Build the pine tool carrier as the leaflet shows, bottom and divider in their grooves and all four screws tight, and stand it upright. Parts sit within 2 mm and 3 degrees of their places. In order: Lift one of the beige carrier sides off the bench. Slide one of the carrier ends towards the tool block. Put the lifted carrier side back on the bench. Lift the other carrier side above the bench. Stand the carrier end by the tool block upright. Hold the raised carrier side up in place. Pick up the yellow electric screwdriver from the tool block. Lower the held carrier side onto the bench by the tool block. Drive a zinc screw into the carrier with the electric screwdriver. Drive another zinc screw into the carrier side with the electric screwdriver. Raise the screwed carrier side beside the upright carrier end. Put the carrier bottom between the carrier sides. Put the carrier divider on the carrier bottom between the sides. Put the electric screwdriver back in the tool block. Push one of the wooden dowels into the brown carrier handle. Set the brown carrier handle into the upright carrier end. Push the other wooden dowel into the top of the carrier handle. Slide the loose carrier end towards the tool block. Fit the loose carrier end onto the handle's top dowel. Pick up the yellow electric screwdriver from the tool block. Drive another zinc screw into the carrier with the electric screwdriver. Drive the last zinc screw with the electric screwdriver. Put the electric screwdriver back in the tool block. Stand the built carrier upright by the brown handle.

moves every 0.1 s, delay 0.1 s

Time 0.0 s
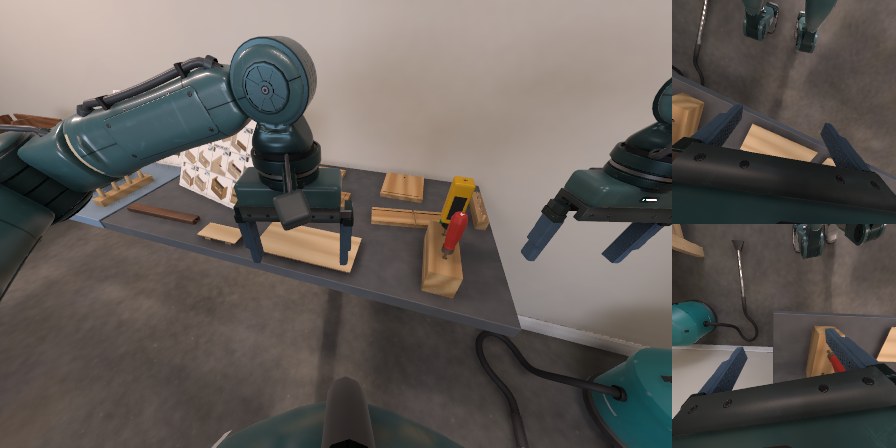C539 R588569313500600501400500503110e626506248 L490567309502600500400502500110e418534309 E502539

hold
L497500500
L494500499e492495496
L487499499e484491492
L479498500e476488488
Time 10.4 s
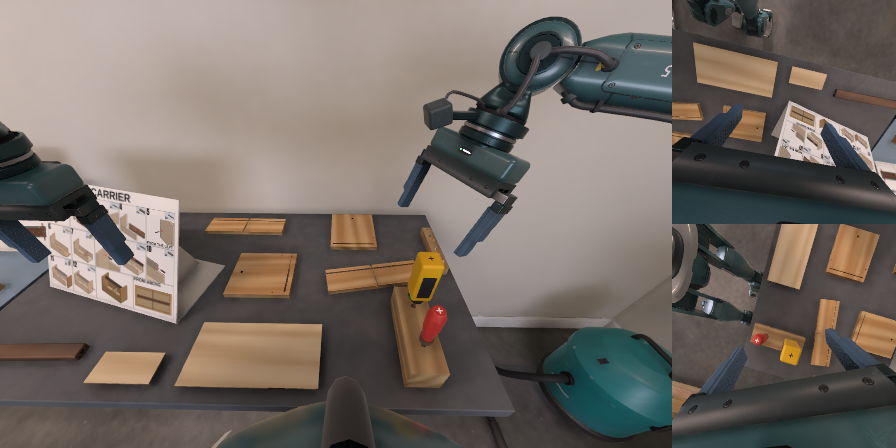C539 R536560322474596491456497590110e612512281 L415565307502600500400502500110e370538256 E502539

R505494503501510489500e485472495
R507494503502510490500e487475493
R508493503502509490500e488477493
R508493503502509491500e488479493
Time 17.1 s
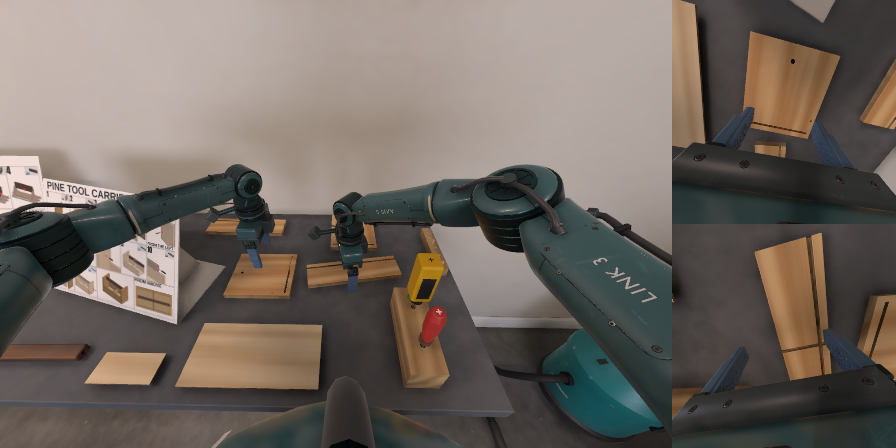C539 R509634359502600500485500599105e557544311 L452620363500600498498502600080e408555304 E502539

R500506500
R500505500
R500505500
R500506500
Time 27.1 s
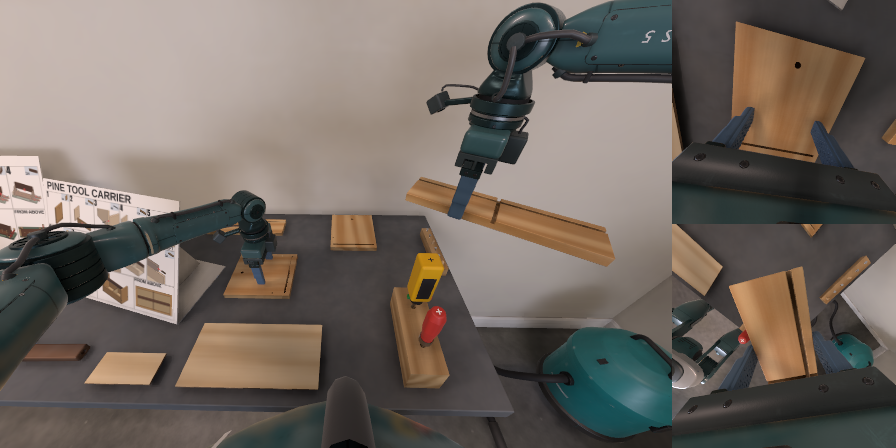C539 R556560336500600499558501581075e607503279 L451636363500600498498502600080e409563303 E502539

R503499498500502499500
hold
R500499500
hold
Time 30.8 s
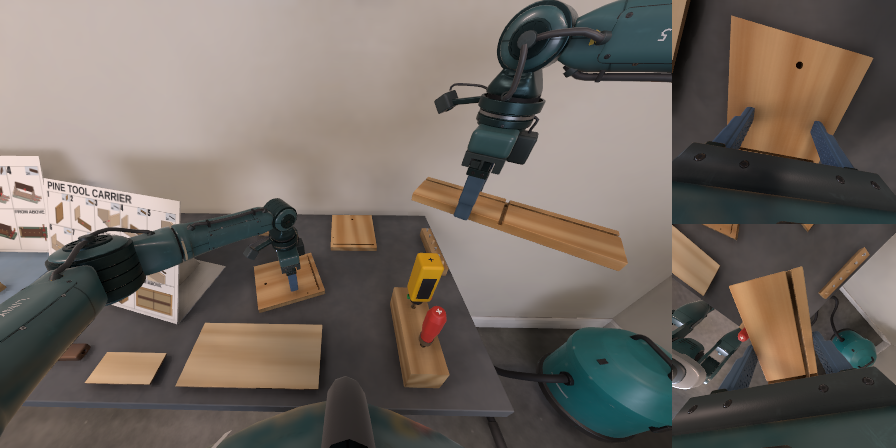C539 R557560335501600499559500580075e607503279 L470639359501600499462501593080e420567307 E502539

L509506499500492500500
L512506500500490500500
L514506500500488500500
L515506500500486500500
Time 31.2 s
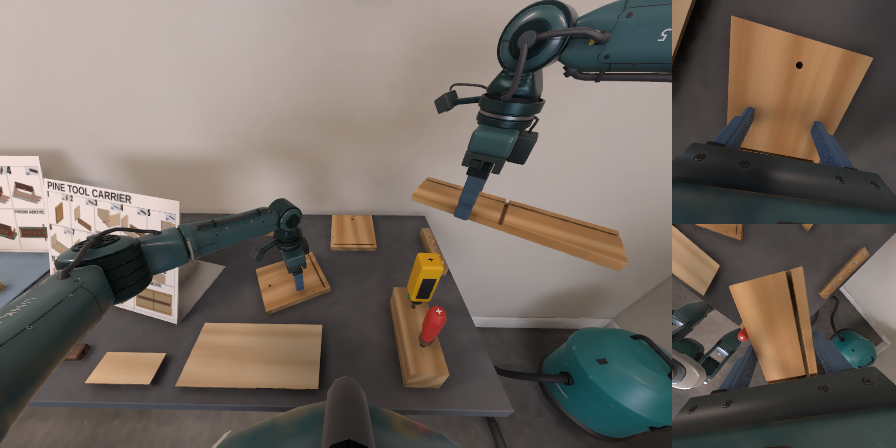C539 R557560335501600499559500580075e607503279 L474639359501600499452501587080e423568308 E502539

L516506500500486500500
L516506500500486500500
L515506500500486500500
L515506500500486500500
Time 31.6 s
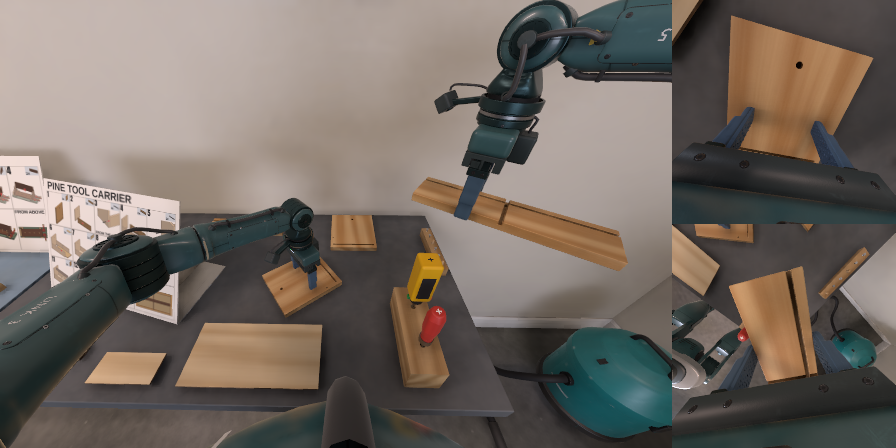C539 R557560335501600499559500580075e607503279 L480639359501600499435501576080e428569309 E502539

L516506500500487500500
L515506500500487500500
L515506500500486500500
L516506500500486500500
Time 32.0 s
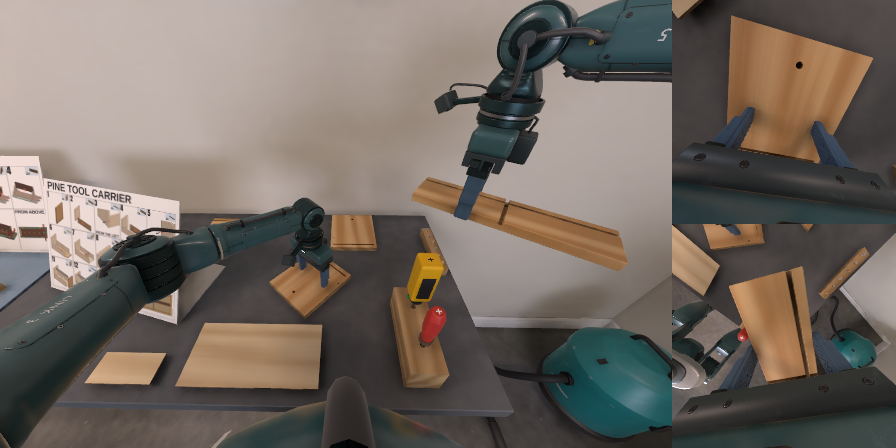C539 R557560335501600499559500580075e607503279 L487639360501600499421501562080e434570309 E502539

L517506500500486500500
L517506500500487500500
L515506499500487500500
L517506498500486500500
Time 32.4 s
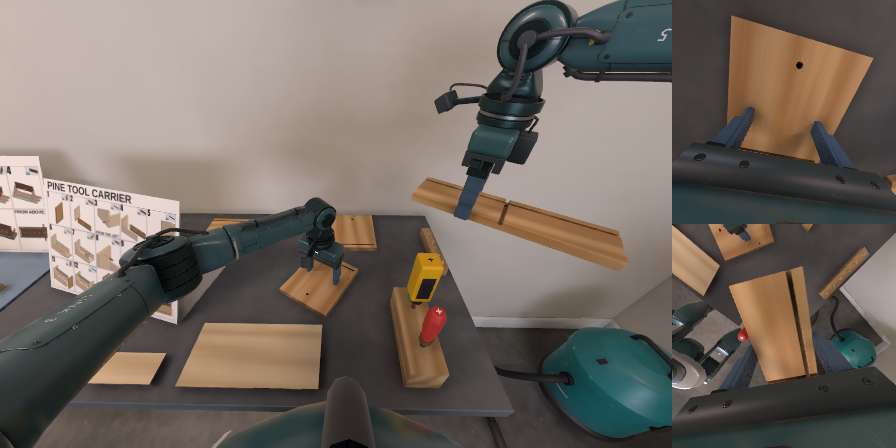C539 R557560335501600499559500580075e607503279 L494639360501600500411501545080e440570310 E502539

L519506497500486500500
L519506496500487500500
L520506495500487500500
L522506493500487500500
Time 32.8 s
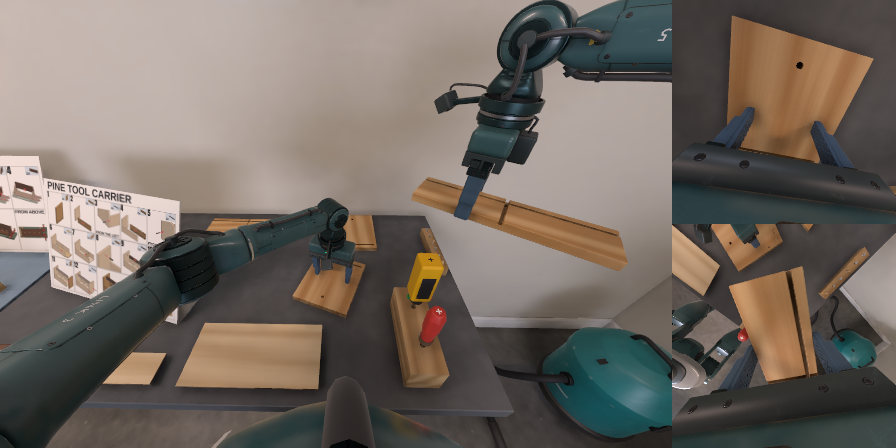C539 R557560335501600499559500580075e608503279 L501639359502600500404501528080e447571310 E502539

L523506492500487500500
L523506492500488500500
L522506492500488500500
L519506493500490500500
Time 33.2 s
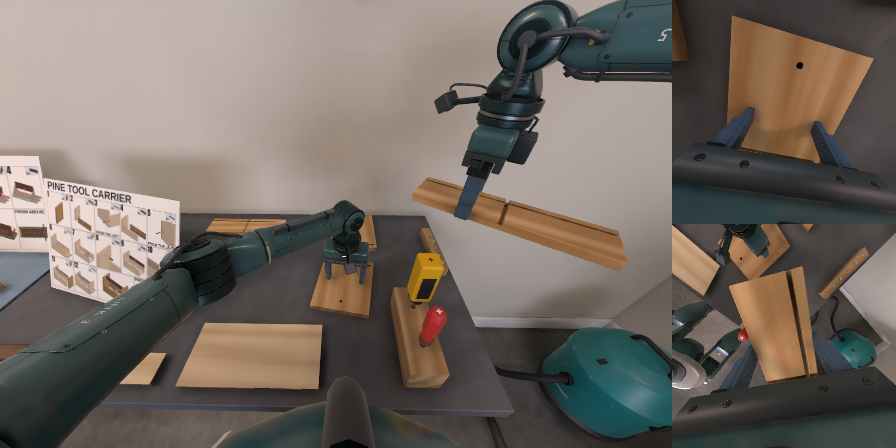C539 R557560335501600499559500580075e608503279 L511639356502600500401501510080e454572309 E502539

L516506494500492500500
L511506496500494500500
L508506497500496500500
hold
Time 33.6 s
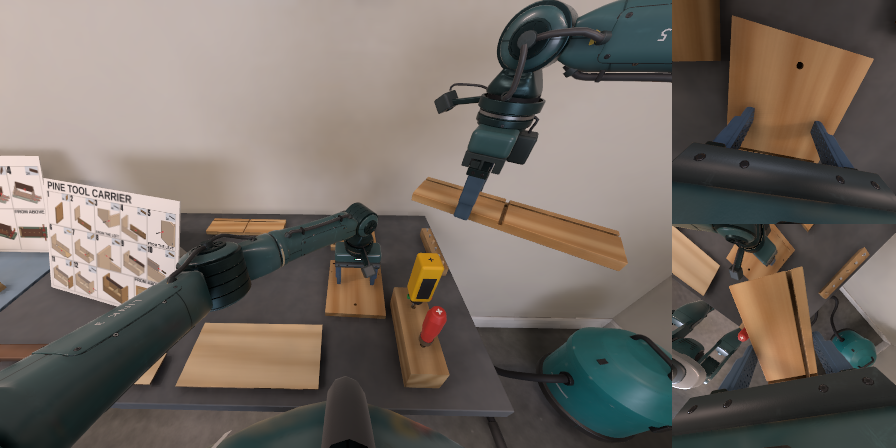C539 R557560335501600499559500580075e608503279 L516639354501600501400501499080e459572308 E502539

hold
hold
L499506499
L499506497
L499506495
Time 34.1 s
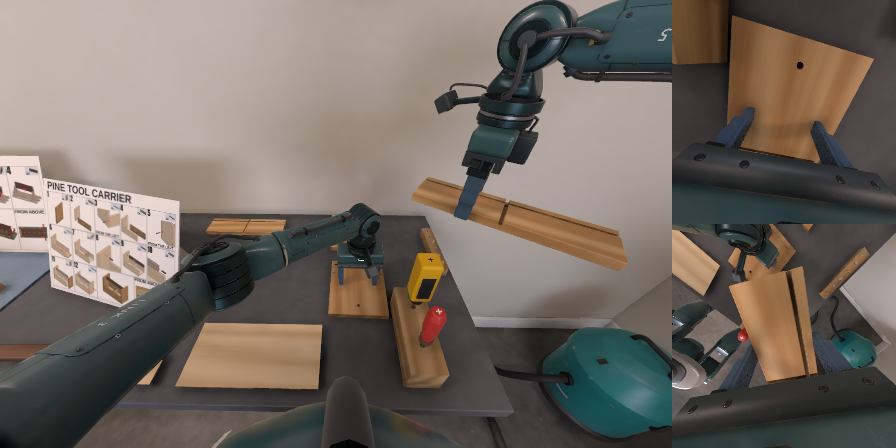C539 R557560335501600499559500580075e607503279 L517639354502600501400502499080e458572308 E502539

L499506490
L498506487499499500500
L497506484
L498506479499499500500
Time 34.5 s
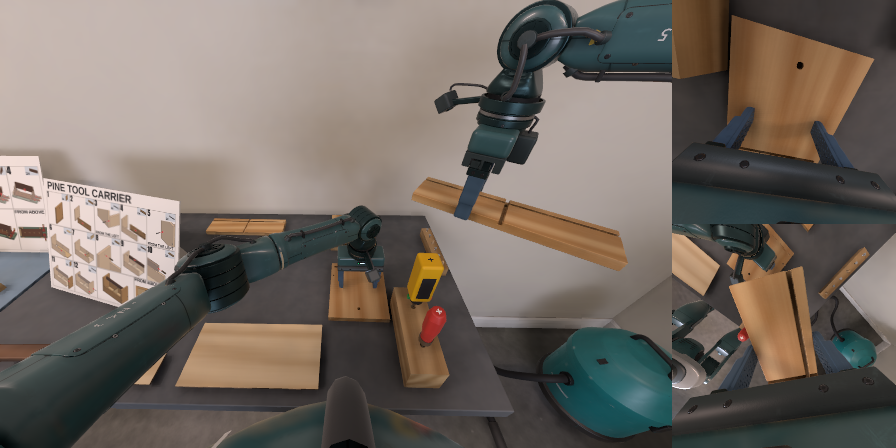C539 R557560335501600499559500580075e607503279 L517639350502600501400502498080e455573308 E502539

L498506476500499500500
L498506476500499500500
L498506476499499500500
L498506475
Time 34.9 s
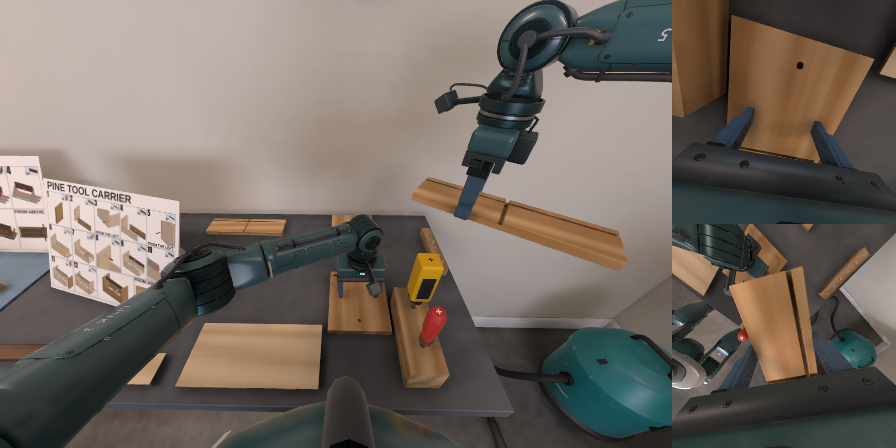C539 R557560335501600499559500580075e607503279 L516639342501600502400502497080e449576307 E502539

L498506475499499500500
L498506475
L498506475
L498506475
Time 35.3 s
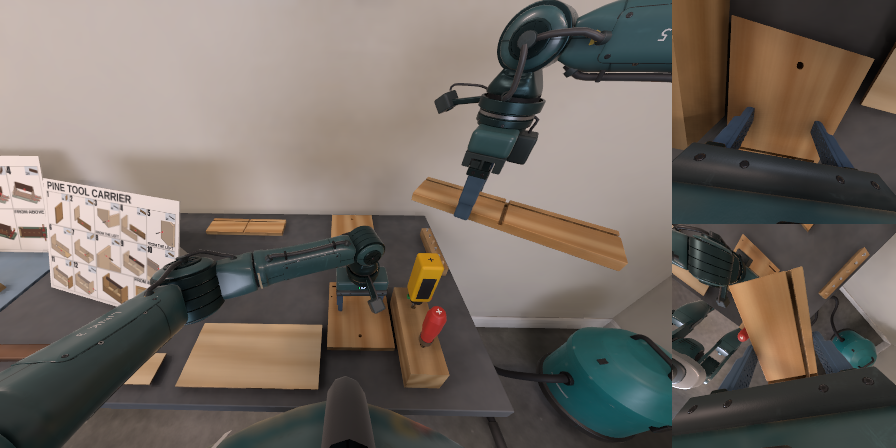C539 R557560335501600499559500580075e607503279 L516639332501600502400502496080e445579306 E502539

L499506475
L499506475
L499506475
L498506475
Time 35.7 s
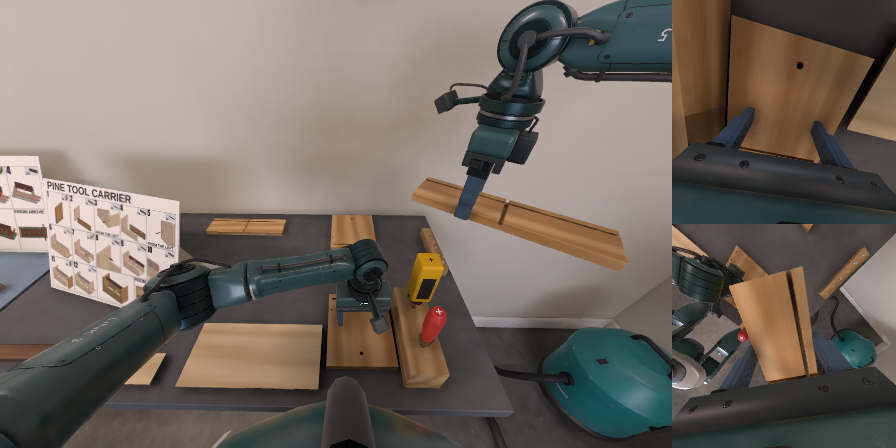C539 R557560335501600499559500580075e607503279 L516639323501600502400502496080e443582304 E502539

L498506475
L498506475
L499506475
L499506475
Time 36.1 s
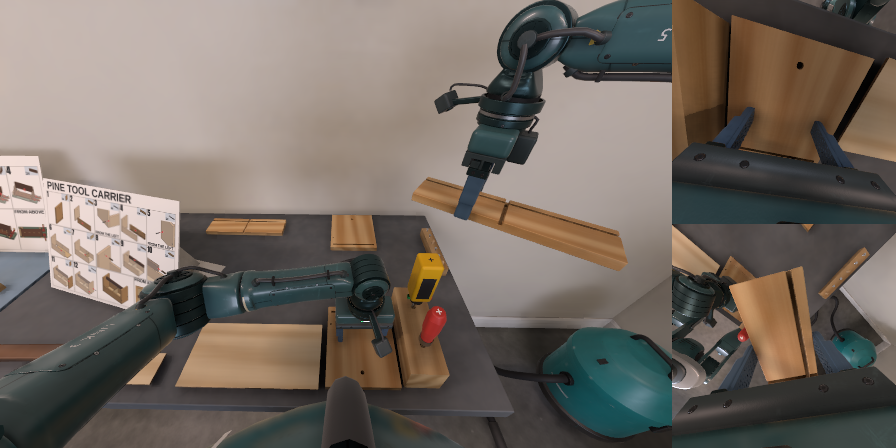C539 R557560335501600499559500580075e607503279 L516639313501600502400502496080e441584303 E502539

L498506475
L498506475
L498505476
L498505477
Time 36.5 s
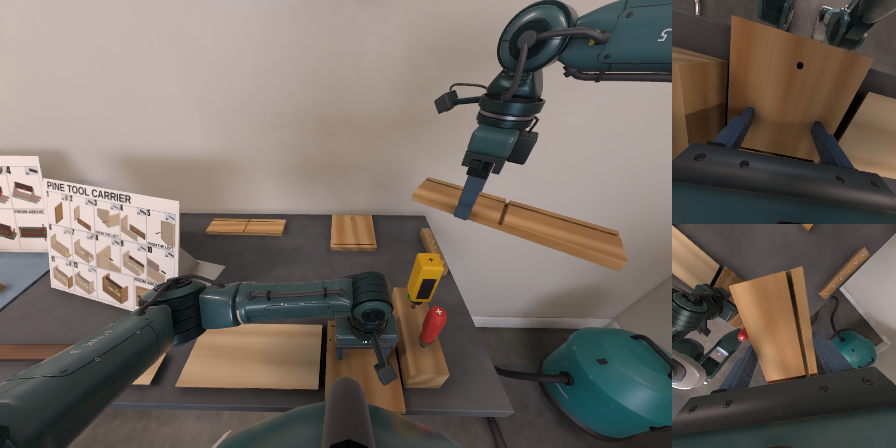C539 R557560335501600499559500580075e607503279 L516639304501600502400502496080e440587301 E502539

L499506480
L499505484
L499505488
L499505492
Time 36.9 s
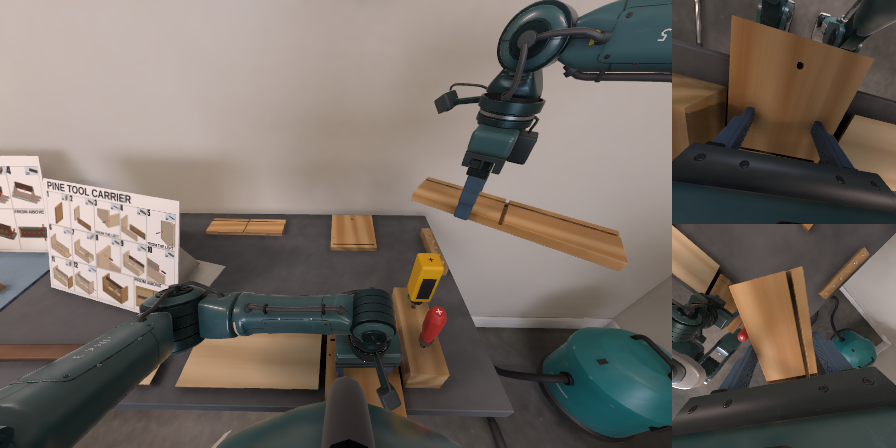C539 R557560335501600499559500580075e607503279 L516639297501600502400502496080e440589300 E502539

L499505495
hold
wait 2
R499500500500501500500 L499503498
R497500500499502501500 L498500498
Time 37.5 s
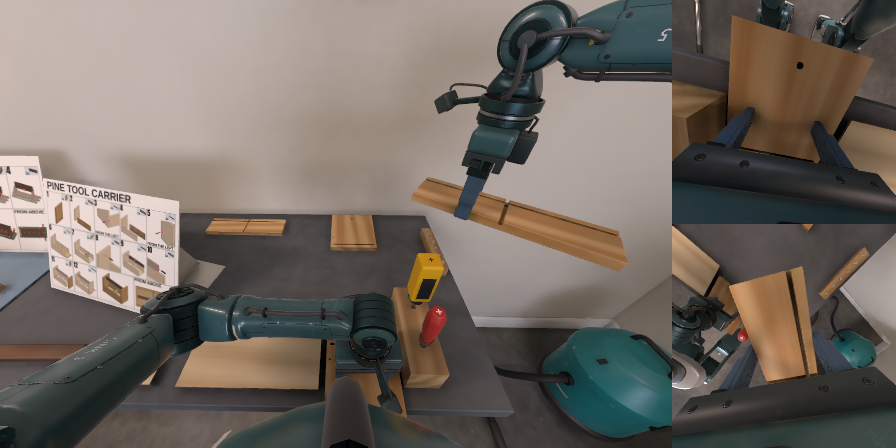C539 R557560335501600499560500580075e607503279 L516639296501600501400502496080e441589300 E502539

R495500499499504501500 L498495498
R494499499499507502500 L499488499
R492499499499509503500 L499480501
R490499500499511504500 L497476502500500499500
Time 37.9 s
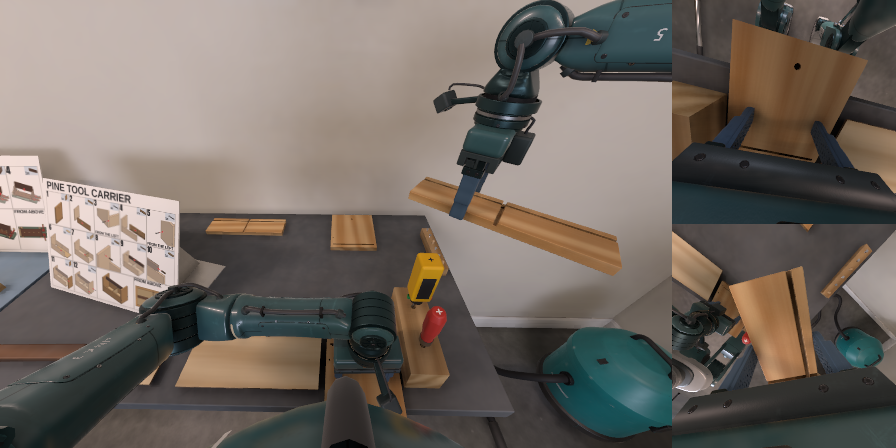C539 R555560335498600498566503575075e607502279 L515635295501600501400501496080e440588301 E502539

R488500500499513505500e498497500 L491475503500501497500
R487500500499514505500 L486474504500501495465e479485507
R488499499499514505500 L479472504499500494500
R488500500498513505500 L474471506499500493500
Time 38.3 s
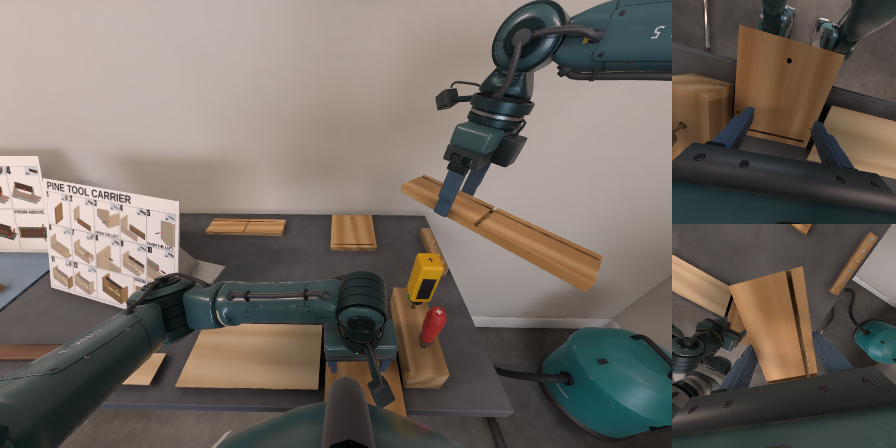C539 R550560335490600498579509561075e606502279 L511624297507600501400507497072e432582303 E502539

R486501500498513505500 L470472507500501492500
R484502500498513506500 L469474508500501491500
R482502499498512507500 L469475509499501491500
R481504499497511508500 L470475508499501491500e455485485
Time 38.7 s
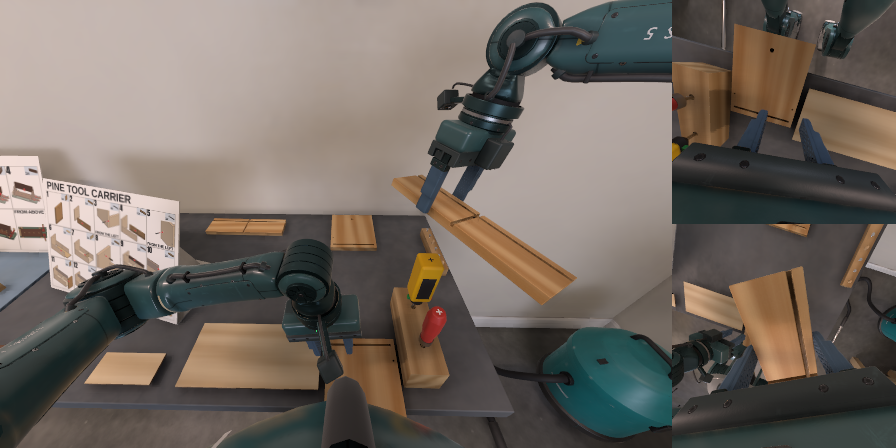C539 R544560335481598498588518544075e606502280 L498612300520598500402520498045e414578299 E502539

R478506500497510509500 L470474508500501491500
R475507500496510510500 L471474509500501490500
R473509499496509511500 L477472510499501489500
R472510499496508512500e498506507 L485469510499501489500
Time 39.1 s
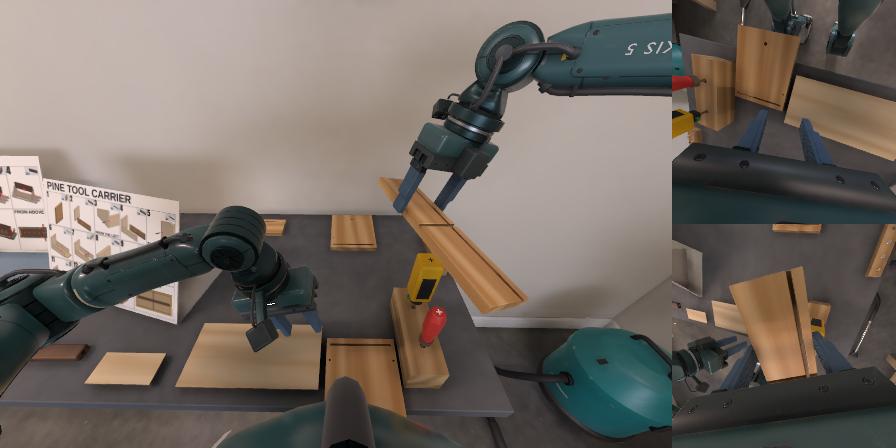C539 R534563335468595497590532529075e605505283 L486601303534594500406534499045e396571290 E502539

R473511500496508512500 L495465511499500488500
R473510501496509512500 L503463512500500486500
R473510501496509512500 L511462513500500485500
R474509501496508511500 L516461514499500485500
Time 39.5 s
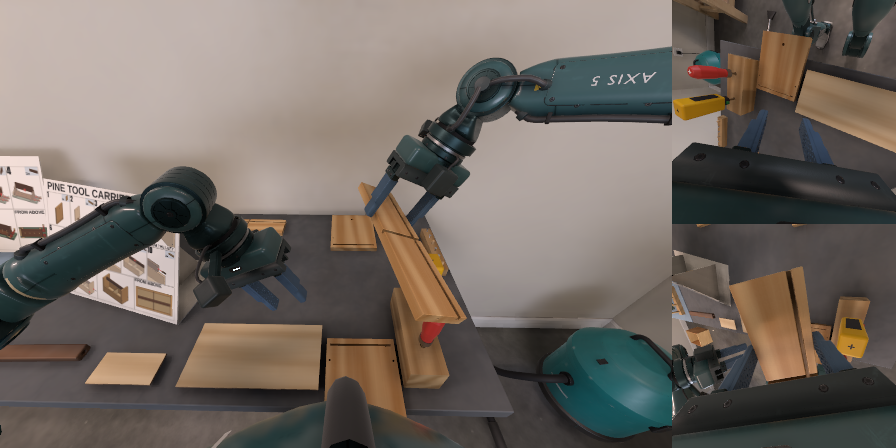C539 R521568335451587497586549515075e604509286 L485585308551586499414551499045e392568288 E502539

R476509501496508511500 L518461513499500485500
R478508502496507510500 L518463511500500485500
R482507501497506509500 L515469510500500487500
R485505501498505507500 L511475509499500490500
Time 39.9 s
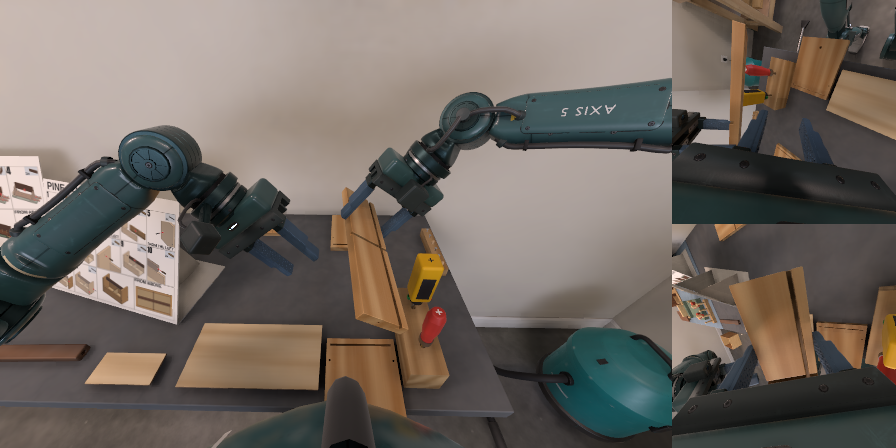C539 R511572335438578499578562503075e603513290 L492569313569573498427569499045e395567292 E502539

R490503500498503505500 L508483507500500493500
R494502499499502503500 L505489503500500496500
R497500500 L502495501500500498500
hold
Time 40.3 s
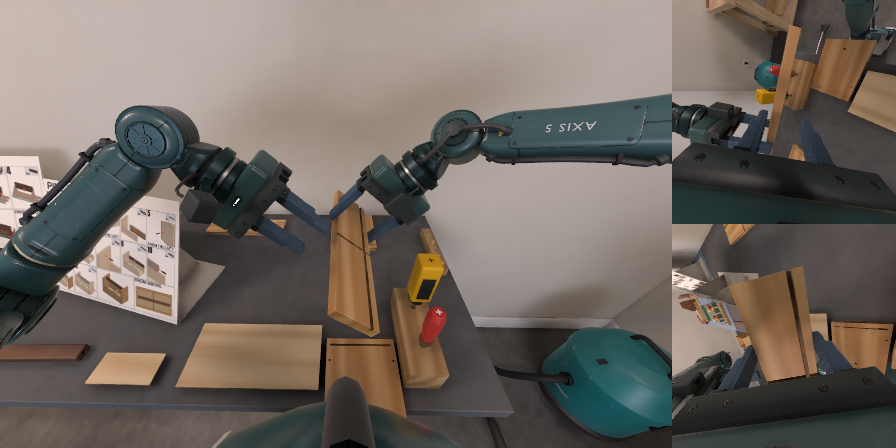C539 R507574335433574500574567498075e603515290 L495562316575566498434575499045e397567293 E502539

hold
hold
L502501500
L504503500
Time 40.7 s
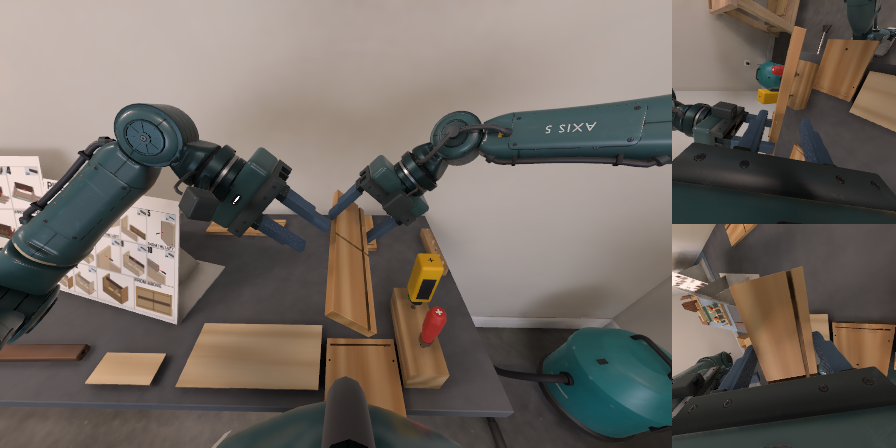C539 R507573335433574500574567498075e603514291 L496562316575566498434575499045e397567293 E502539

L507505500
L510507499500499501500
L514509499
L517511499
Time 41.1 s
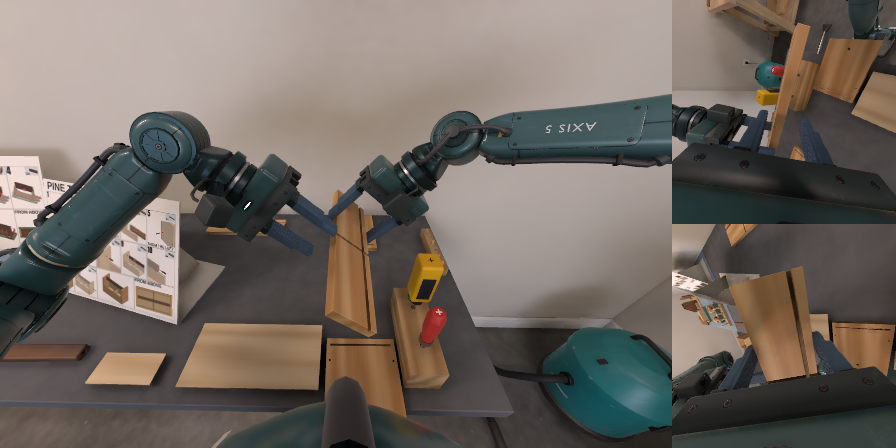C539 R507573335433574500574567498075e603514291 L500565316575567498433575498045e400568295 E502539

L518513499
L518513499
L517514499
L515515499
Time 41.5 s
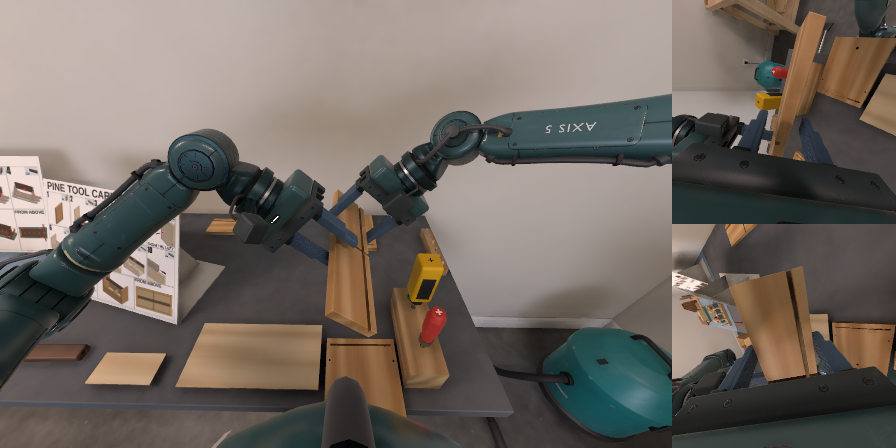C539 R507573335433574500574567498075e603514291 L507570315575567498433575498045e405571297 E502539

L513513499
L510510499
L507507500
L505505500
